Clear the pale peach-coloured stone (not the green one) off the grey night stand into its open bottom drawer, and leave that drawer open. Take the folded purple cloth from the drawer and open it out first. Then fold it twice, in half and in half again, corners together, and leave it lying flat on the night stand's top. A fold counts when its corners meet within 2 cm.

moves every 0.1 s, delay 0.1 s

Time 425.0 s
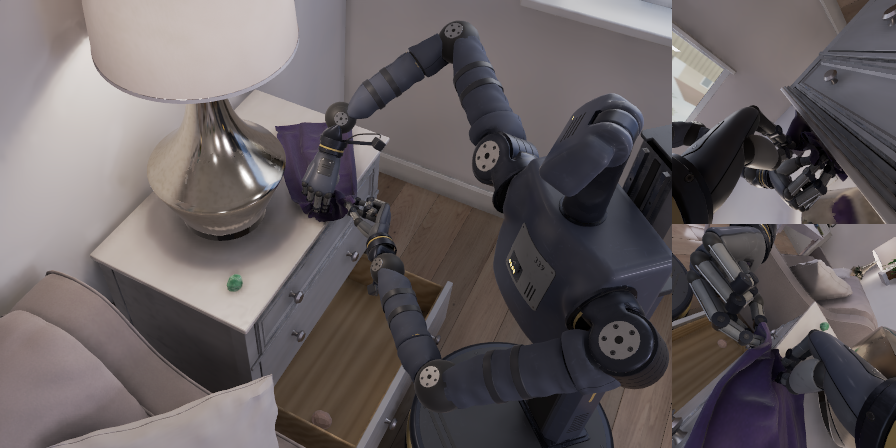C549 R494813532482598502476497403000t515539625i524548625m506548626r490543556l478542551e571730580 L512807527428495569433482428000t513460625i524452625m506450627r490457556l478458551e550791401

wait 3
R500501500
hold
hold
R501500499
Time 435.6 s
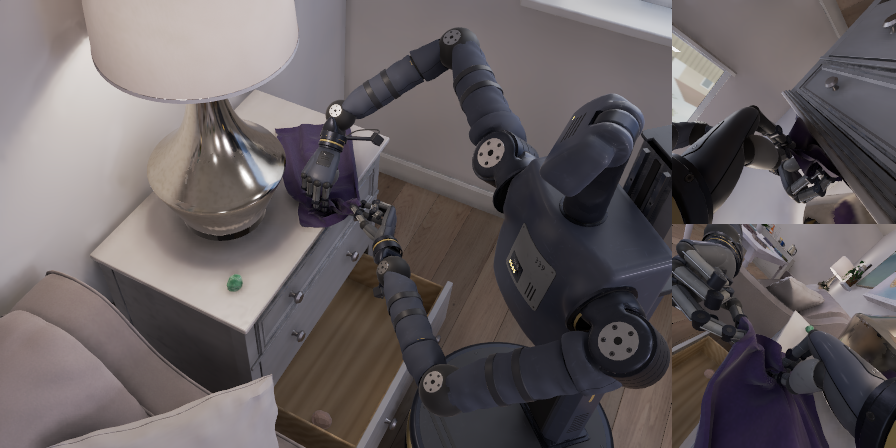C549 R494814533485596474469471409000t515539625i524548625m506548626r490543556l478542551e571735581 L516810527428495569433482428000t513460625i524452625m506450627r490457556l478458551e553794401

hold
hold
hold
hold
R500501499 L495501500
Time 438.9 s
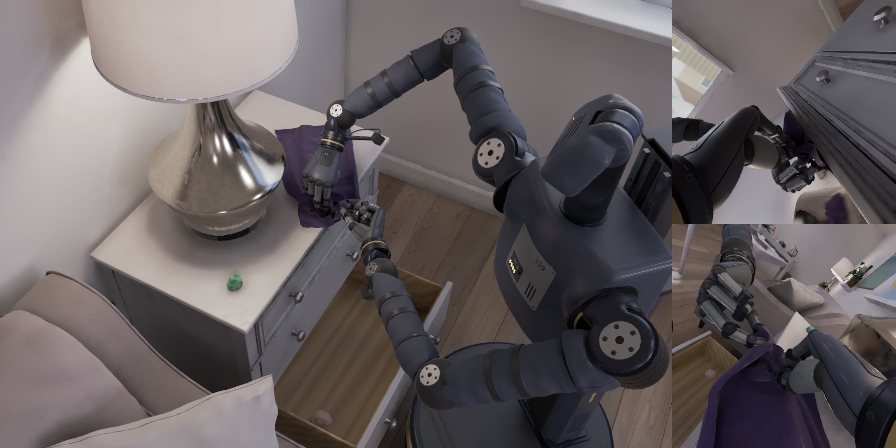C549 R495814534486596474470471409000t515539625i524548625m506549626r490543556l478542551e572734581 L509810527428495569433482428000t513460625i524452625m506450627r490457556l478458551e550791402

R496503496
R494503494
R493503493
R493503493
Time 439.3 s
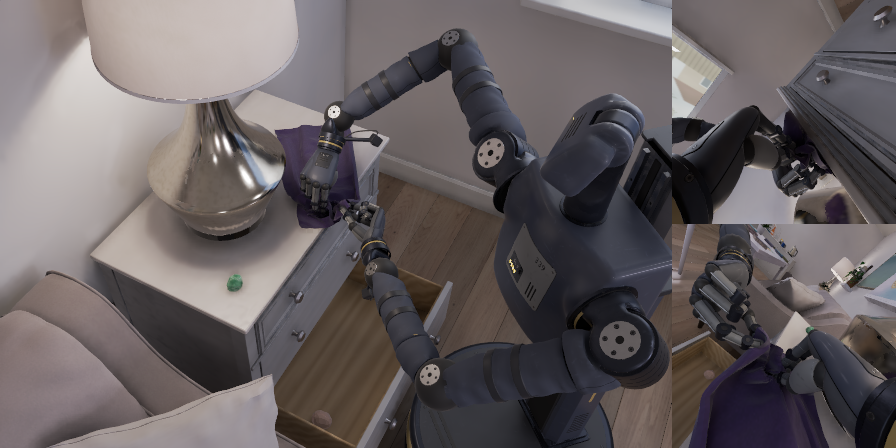C549 R493814532486596474470471409000t515539625i524548625m506548626r490543556l478542551e571735581 L509810527428495569433482428000t513460625i524452625m506450627r490457556l478458551e550791402

R493503493
R494502494
R494502494
R495502495
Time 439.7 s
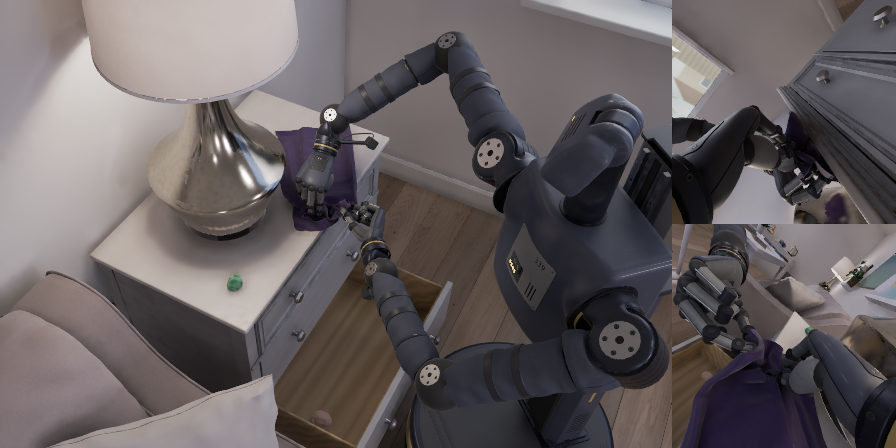C549 R491814530486596474470471409000t515539625i524548625m506548626r490543556l478542551e569737581 L509810527428495569433482428000t513460625i524452625m506450627r490457556l478458551e550791402

hold
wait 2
Rt504531485i495486493m498485490r500500501
Rt502514494i499499499m500500496r500499504l500500502
Rt500492499i501515500m500516500r500498508l501497505
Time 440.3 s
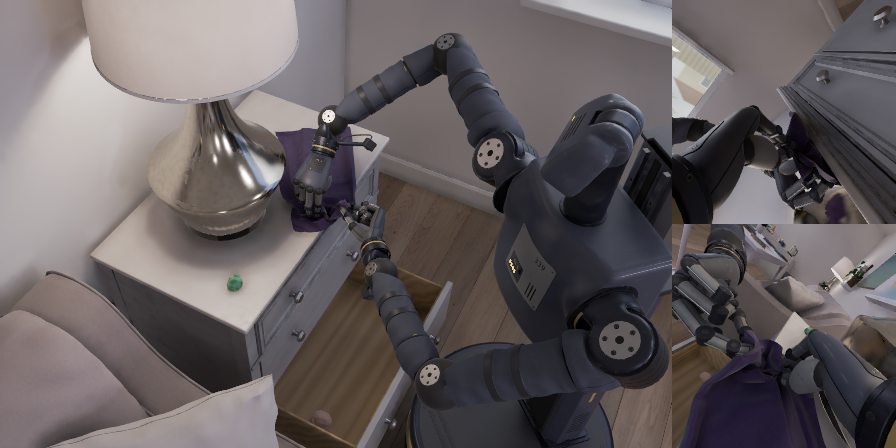C549 R490814529486596474470471409000t515539625i525548625m506549626r490543556l478542551e568738580 L509810527428495569433482428000t513460625i524452625m506450627r490457556l478458551e550791402

Rt500484500i501521501m500518499r500499506l501496506
Rt500480501i499517500m500519500r500500503l501498506
R500501500t500480502i498510500m500509500r500500502
Rt500483501m500503500r500500502
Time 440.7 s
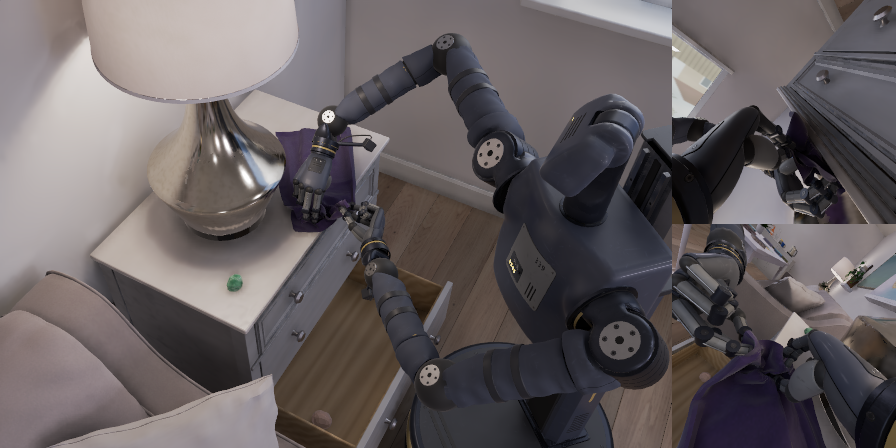C549 R490814528486595474470471409023t515531623i524568626m507570625r490541563l479538558e568738580 L509810526428495569433482428000t513460625i524452625m506450627r490457556l478458551e550791402

Rt500484501i500501500
R500503501t500484502m500499500r500499501
R500502500t500485502r500499501
R500503499t500496502i500498500m500498500
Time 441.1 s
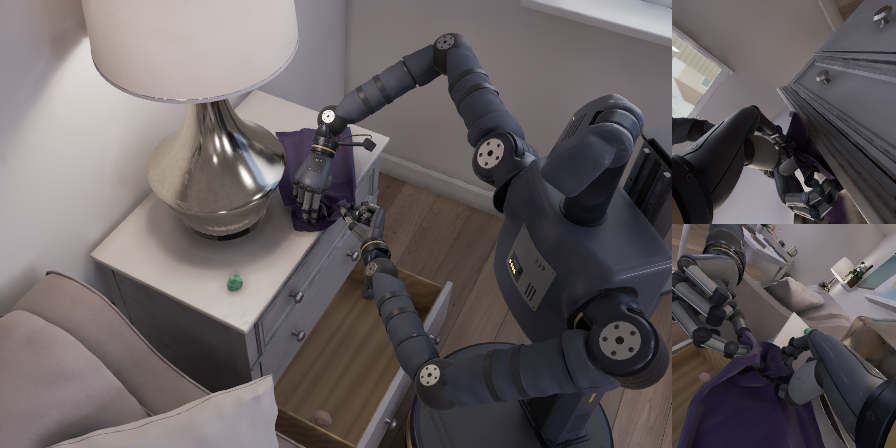C549 R490813528486595474470471409031t515524623i524570626m506570625r490541565l479539559e568738580 L509810526428495569433482428000t513460625i524452625m506450627r490457556l478458551e550791402

R499503498t501505500i499496499m500497499r500500499l500500498
R499503497t501511499i499494499m500495498r500500497
R499502496499500500500t500499501i500502500m500501500r500500501l500500501
R499500496m500503501
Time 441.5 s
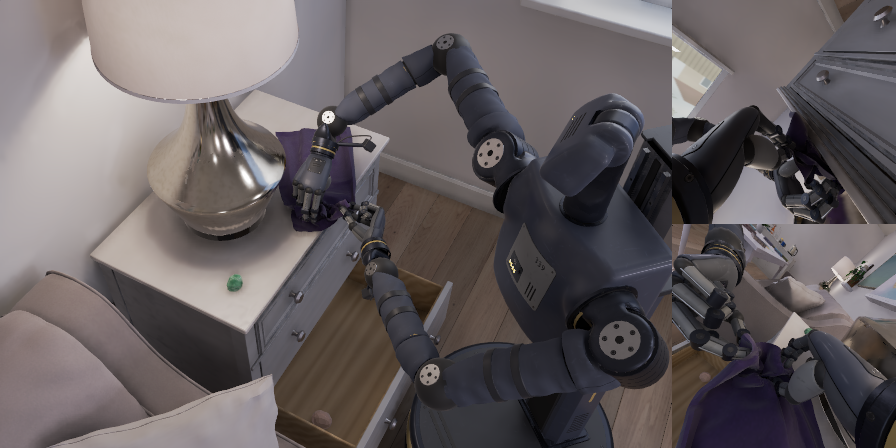C549 R489814527486596474470471409021t516530623i523566625m506566624r490540564l479539558e568738580 L509810527428495569433482428000t513460625i524452625m506450627r490457556l478458551e550791402

R499499496t499491502
R499501497t500492501
R499501498t500493501
R499502498
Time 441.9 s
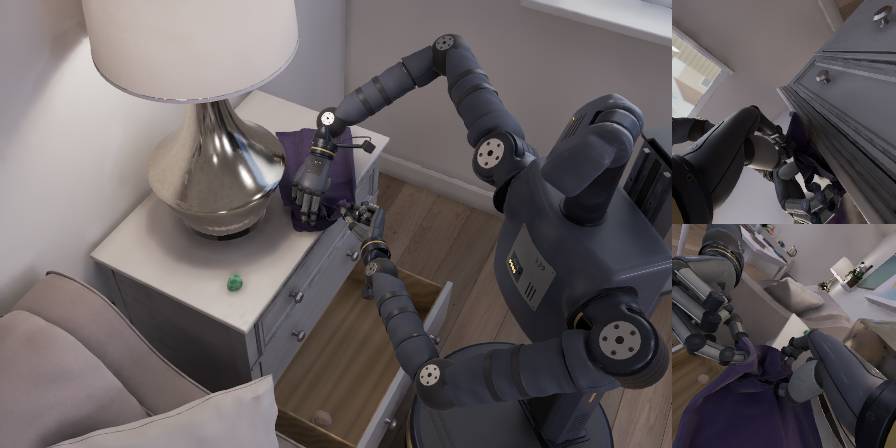C549 R489813526486595474470471409030t515525624i523570625m506570625r490540566l479539560e567739580 L509810526428495569433482428000t513460625i524452625m506450627r490457556l478458551e550791402

Rt500494501
hold
hold
R500503500 Lt506469485i496513494m498515490r500500501
Lt504490495i500497500m500499496r500501502l501502502
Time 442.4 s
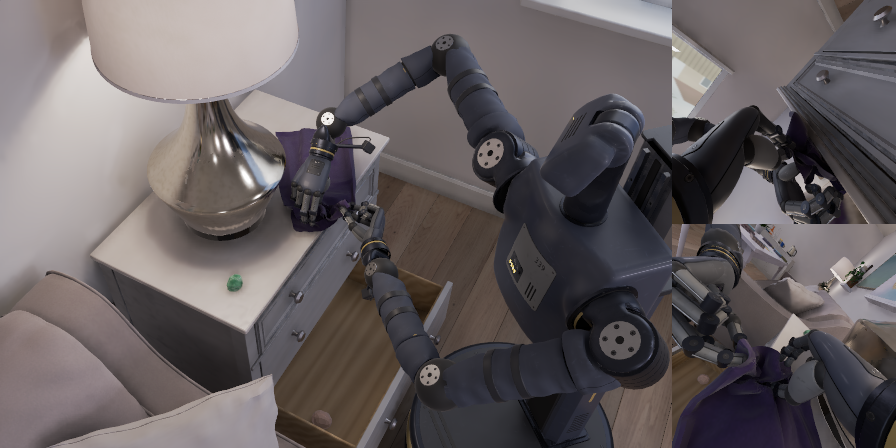C549 R489813525486595474470471409032t515523624i523570625m506570625r490540566l479539560e567739580 L509810526428495569433482428000t513461625i523452625m506450627r490457556l478458551e550791402

Lt502514500i502482502m500482499r500502505l500501505
Lt503524500i502474500m500480499r500502508l500502505
Lt502525501i500476499m499480500
Lt500513500i500487499m500488500r500501505l500500502
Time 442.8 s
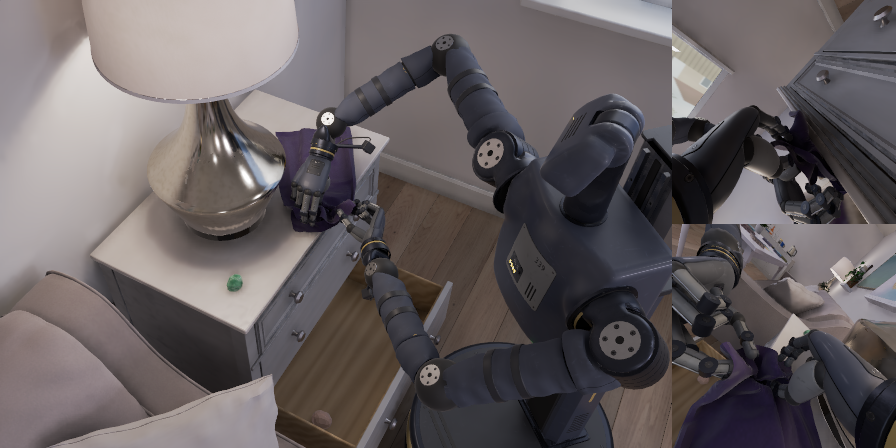C549 R489813525486595474470471409032t515523624i523570625m506570625r490540566l479539560e567739580 L509810527428495569433482428029t515476624i524432626m507432625r490459563l478461556e550791402

Lt500503500m500494500r500500502l501500502
Rt500496501
Ll500500502
Ll500500502
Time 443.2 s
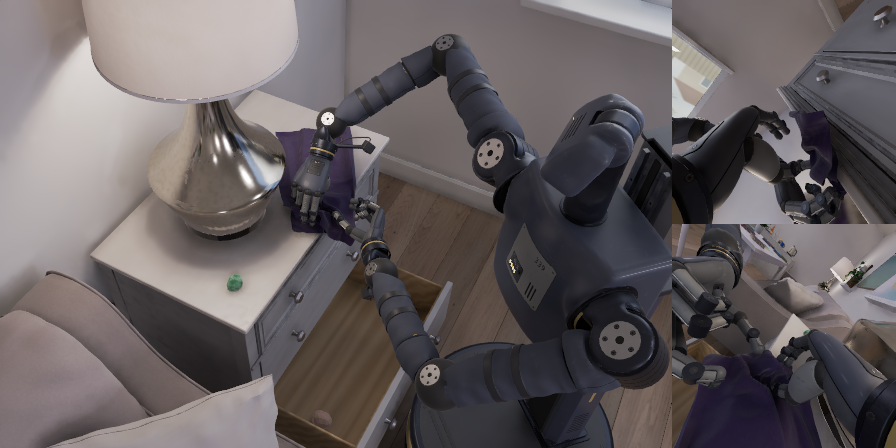C549 R489813525486595474470471409032t515523624i523570625m506570625r490540566l479539560e567739580 L509810527428495569433482428044t515483624i524423625m506424625r490459566l479461558e550791402

hold
Rt499497501
hold
hold
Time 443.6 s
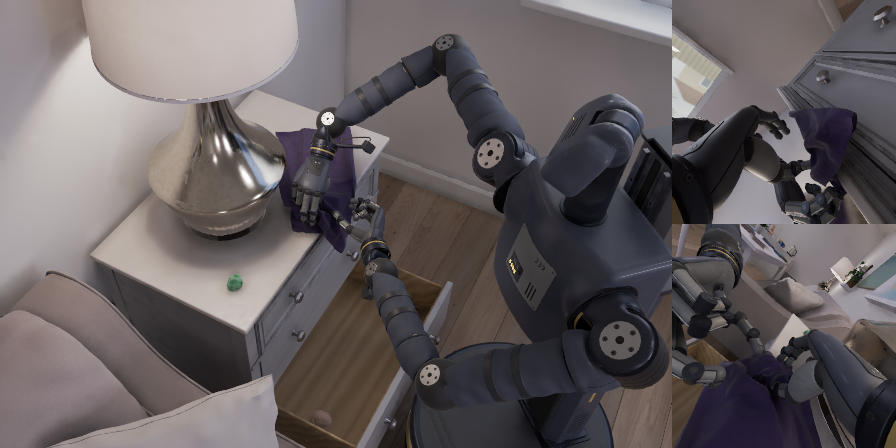C549 R489813525486595474470471409032t515524625i523570625m506570625r490540566l479539560e567739580 L509810527428495569433482428044t515483624i524423625m506424625r490459566l478461560e550791402

hold
Rt500496500
L503499496
L509497489500500499500
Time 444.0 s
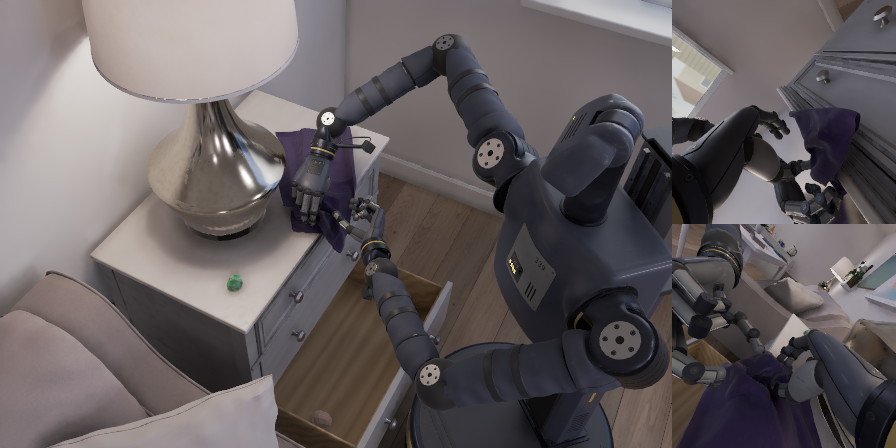C549 R489813525486595474470471409031t515524625i523570625m506570625r490540566l479539560e567739580 L509810526428495569433482428044t515483624i524423625m506424625r490459566l478461560e550791402

L514495483501500495500
L517491480504499488500
L515488482507498480500
L509487486510497472500
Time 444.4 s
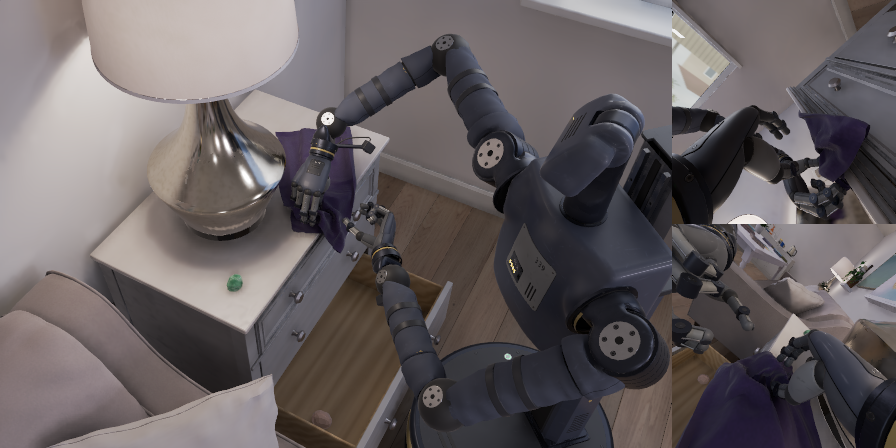C549 R489813525486595474470471409032t515523624i523570625m506570625r490540566l479539560e567739580 L516807519427501568432494427044t515483624i524423625m506424625r490459566l478461560e551793393

L504486490512497468500
Rt500497501 L502486491512496467500
L501487491512496468500
L500489493512497468500
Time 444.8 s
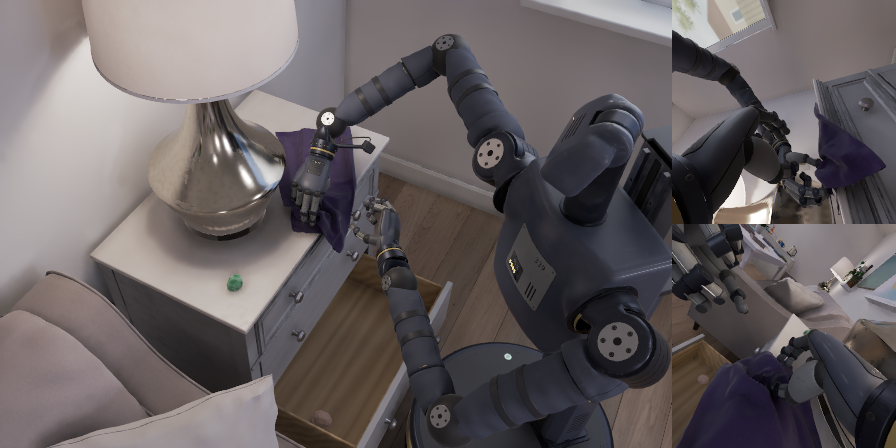C549 R489813525486595474470471409032t515524625i523570625m506570625r490540566l479539560e567739580 L518802514430525566444538426044t515483624i524423625m506424625r490459566l478461560e555798387

L499491495512497468500
Rt500497500 L497492497512497468500
L496494498513497467500
L496494498513497467500
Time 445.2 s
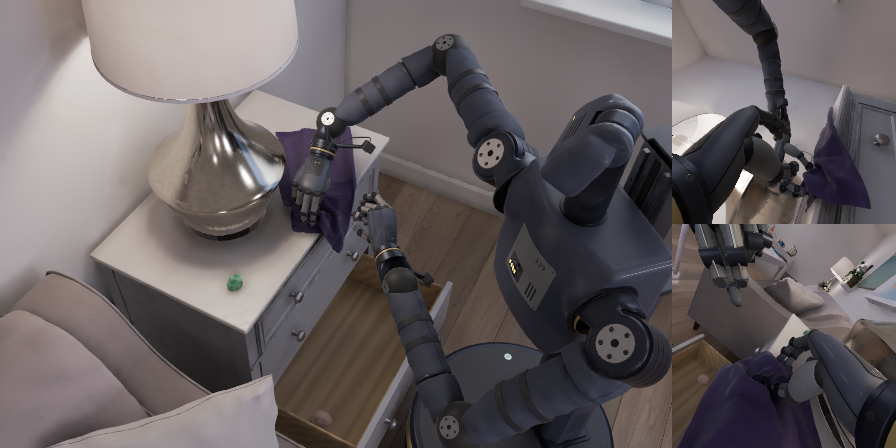C549 R489813525486595474470471409031t515524625i523570625m506570625r490540566l479539560e567739580 L518798512445545570475572435044t515483624i524423625m506424625r490459566l478461560e560803386

L496494497512496468500
L495494497512496468500e518516511
L495495498513497468500e513510508
L495495498513497468500e512509508
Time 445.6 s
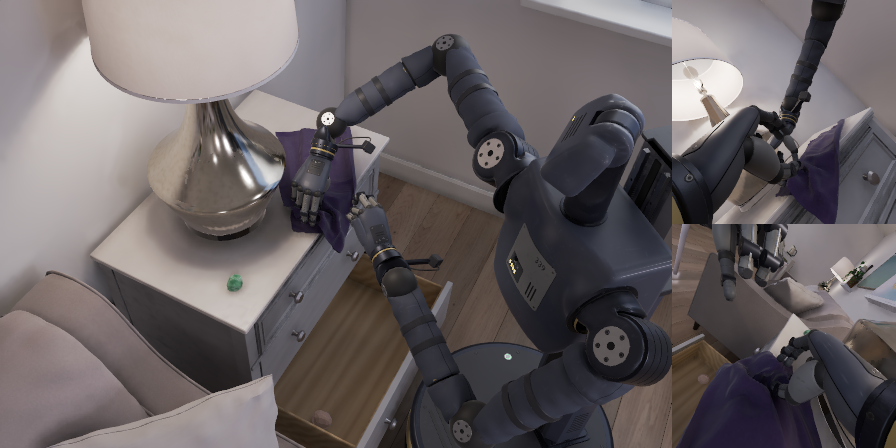C549 R489813525486595474470471409032t515524624i523570625m506570625r490540566l479539560e567739580 L517796511467553578519585450044t515483624i524423625m506424625r490459566l478461560e567810390

L496497497512497468500e512508508
L495499497512498468500e509507506
L494500498513498468500e507505505
L494501499513498467500e505504504
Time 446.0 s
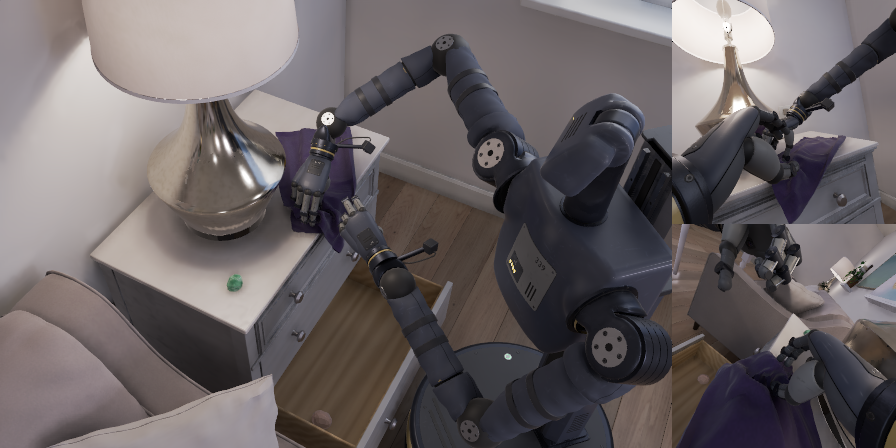C549 R489813525486595474470471409031t515524624i523570625m506570625r490540566l479539560e567739580 L516795510490548587561572467044t515483624i524423625m506424625r490459566l478461560e572813393

L495501498513498467500e504502503
L495502498513498468500e504502502
Rt500497501 L495503498513498468500e503502502
L496502499513499468500e501501501
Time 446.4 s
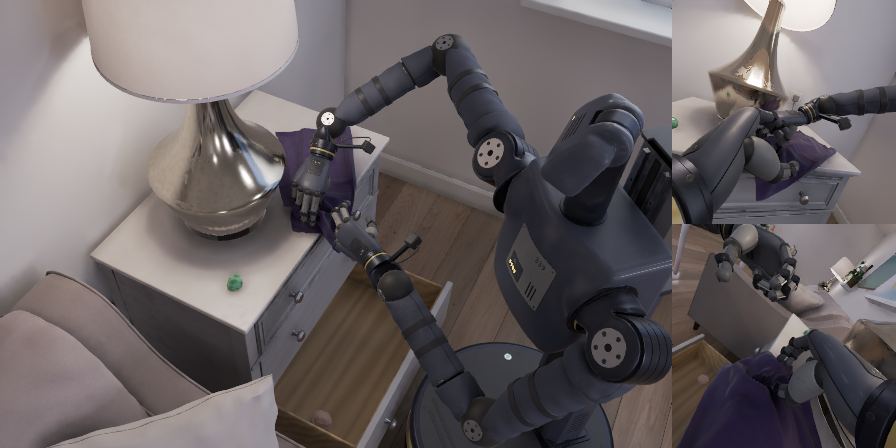C549 R489813525486595474470471409032t515524624i523570625m506570625r490540566l479539560e567739580 L515795510507531595590539480044t515483624i524423625m506424625r490459566l478461560e573814395

L496501499511499472500e500500500
L497501499508499479500e500500500
L498501499505499487500
L499501500502500494500e500500499
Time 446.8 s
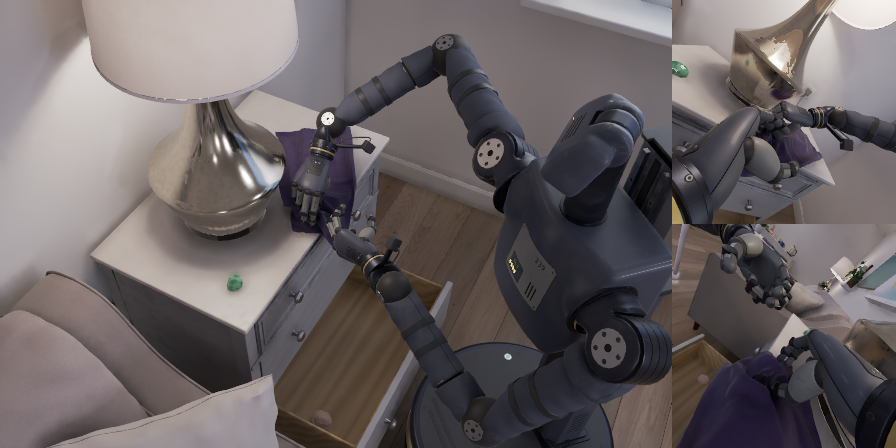C549 R489813525486595474470471409031t515524625i523570625m506570625r490540566l479539560e567739580 L514795509514512598599506485044t515483624i524423625m506424625r490459566l478461560e574815395

hold
L499501500500500500500
hold
L500505497e500500495
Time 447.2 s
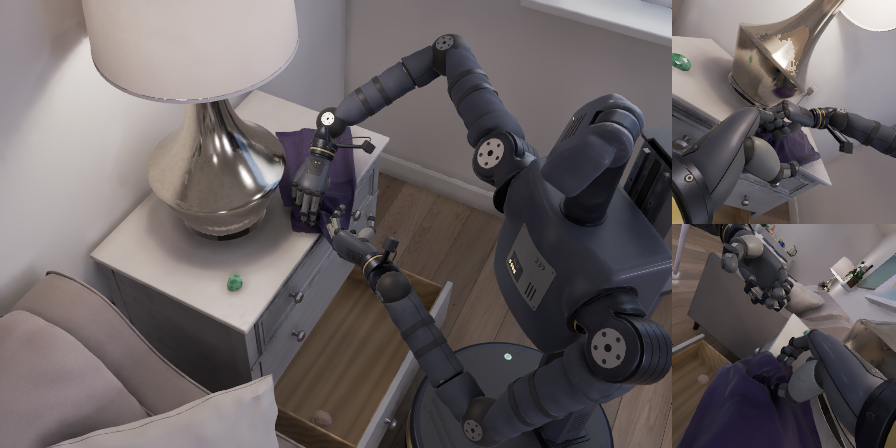C549 R489813525486595474470471409031t515524625i523570625m506570625r490540566l479539560e567739580 L514795509514510598599503485044t515483624i524423625m506424625r490459566l478461560e574815395

L501514493501500501500e499499486
L502522490503500501500e497498480
L502528487503500501500e498498478
L502530486503500501500e501499480
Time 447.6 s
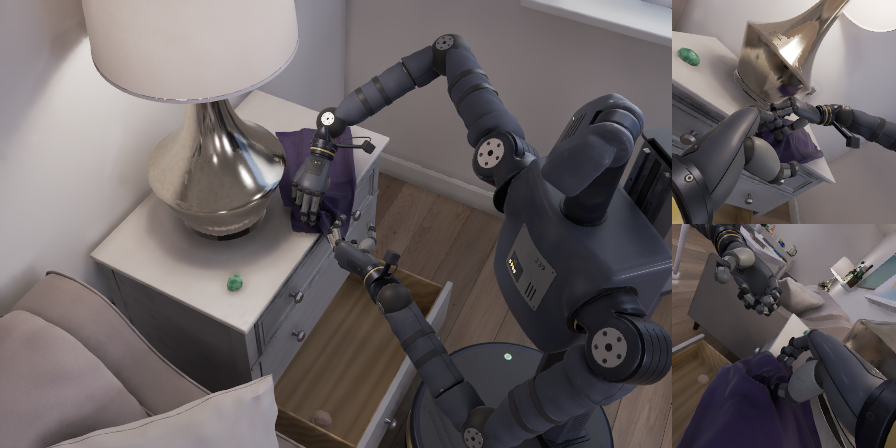C549 R489813525486595474470471409031t515524625i523570625m506570625r490540566l479539560e567739580 L514802506514508599599504486044t515483624i524423625m506424625r490459566l478461560e573814390

L502530486503500501500
L502526488503500501500
L501521491502500501500
L501514494501500500500
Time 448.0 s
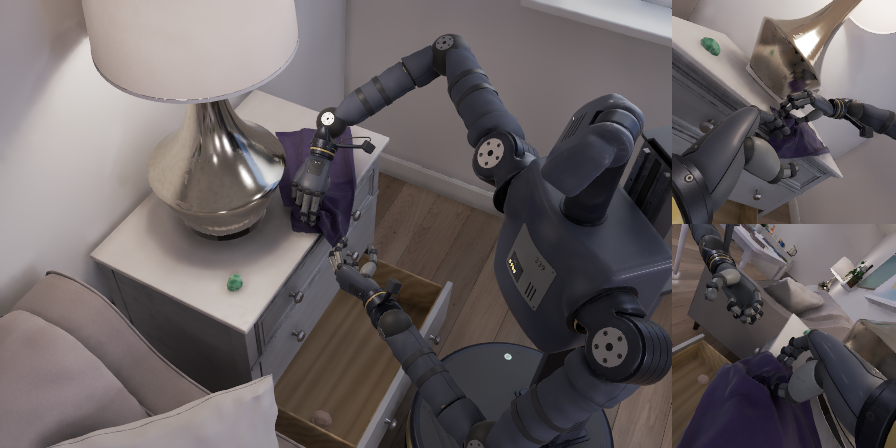C549 R489813525486596474470471409031t515524625i523570625m506570625r490540566l479539560e567739580 L515814500514504599599507486044t515483624i524423625m506424625r490459566l478461560e574814382

L501506498501500500500
Rt500497500
hold
L499500500
hold
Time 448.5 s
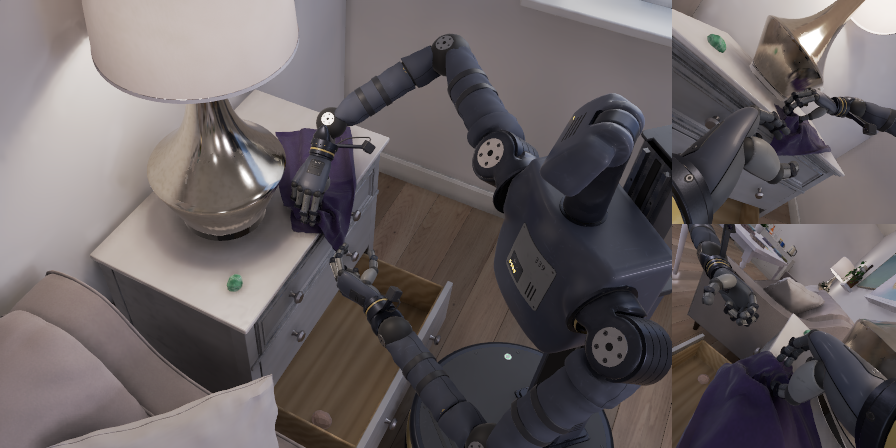C549 R489813525486595474470471409031t515524624i523570625m506570625r490540566l479539560e567739580 L515816499514503599599507486044t515483624i524423625m506424625r490459566l478461560e574814381

hold
L499501500
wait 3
Rt500503500i500495500m500495500
Rt500504500
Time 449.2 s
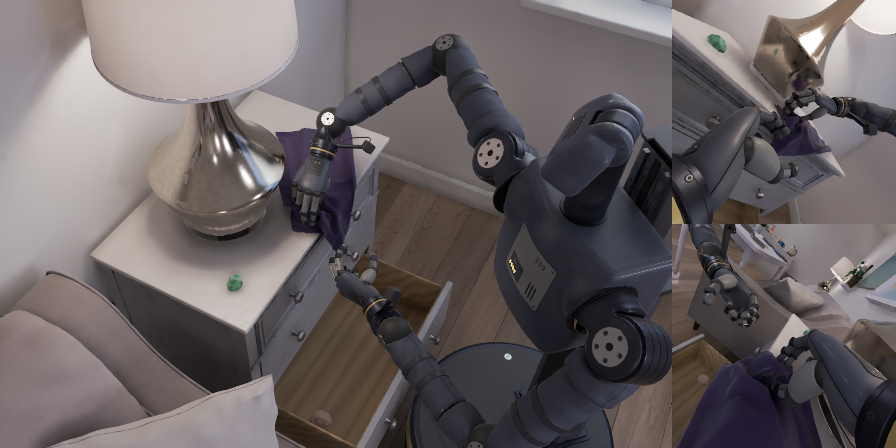C549 R489813525486595474470471409031t515524624i524570625m506570625r490540566l479539560e567739580 L515816499514503599599507486044t515483624i524423625m506424625r490459566l478461560e574814381

Ri500495500m500495500
Rt500503500i500495500m500495500
Rt500502501i500496500
Rt500502501
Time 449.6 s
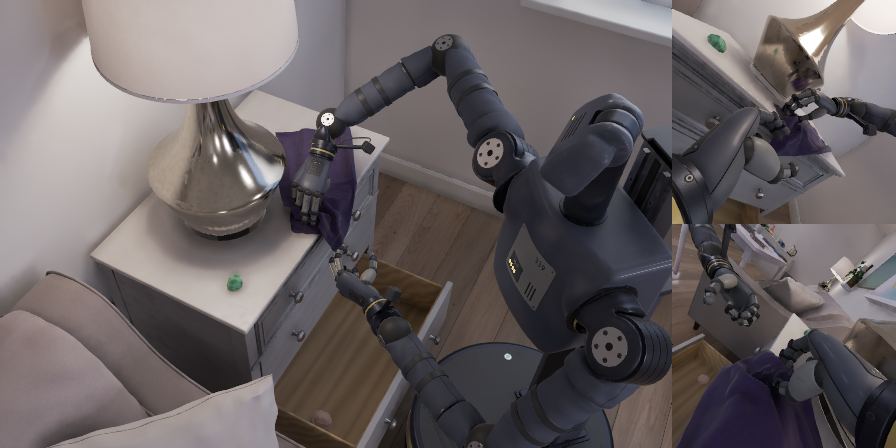C549 R489813525486595474470471409019t515529624i524563625m506563625r490540566l479539560e567739580 L515816499514503599599507486044t515483624i524423625m506424625r490459566l478461560e574814381

R500502500t500503500
R500503500t501509497i499494498m500494498r500500499l500500499
Rt502518494i499489497m499489496r500500497l501500497
Rt502516494
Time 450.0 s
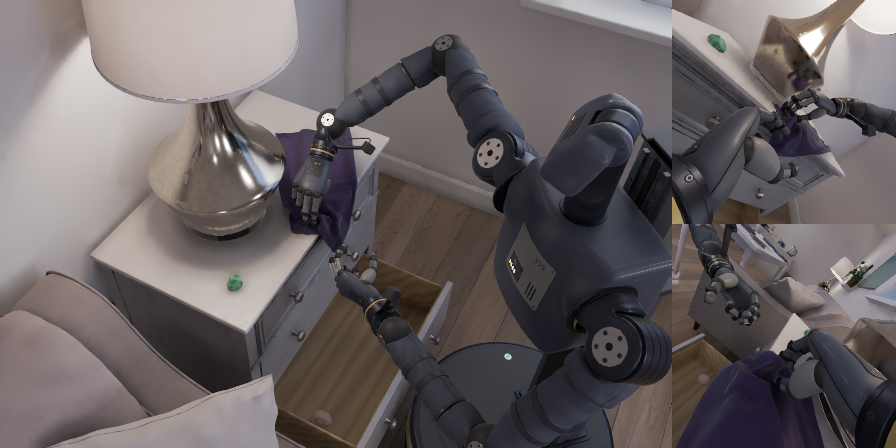C549 R489814525486595474470471409007t515536623i523558624m506558624r490540566l479539559e567739580 L515816499514503599599507486044t515483624i524423625m506424625r490459566l478461560e574814381

R500501500t501507498i500496499m500496499r500500497l501501497
R500502499t500501500i499498500m500499500r500500497l501500497
R500503499t500499501i500499500m500500501r500500497l500500498
R500503500t500497502r500500497l500500498
